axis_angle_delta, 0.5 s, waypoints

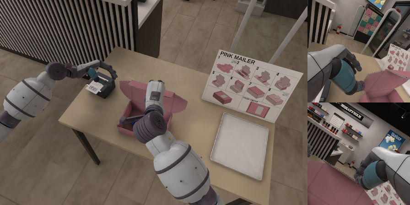R 775 -42 295, 55 11 -83, 81 16 56, 0, tips 20 53 152, 30 64 154, 6 62 153. L 832 226 199, 4 -85 -53, -100 -5 0, 33, tips 21 -32 153, 30 -84 155, 6 -85 154. Base. Camera 290 -219 993, 52 20 -83, 40 -92 3

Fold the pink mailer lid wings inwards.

right position: 1.3 -11.4 -2.4; rotation: 0.78 0.60 0.19 29.7; gripper: 3.2; thumb: 0.1 -2.1 0.1; index: 0.0 1.9 0.0; middle: 0.0 2.2 0.2
left position: 0.0 0.0 0.0; rotation: 0.77 -0.33 -0.54 0.1; gripper: 3.3; thumb: 0.0 0.0 0.0; index: 0.0 0.0 0.0; middle: 0.0 0.1 0.0
base: 0.0 0.0 0.0
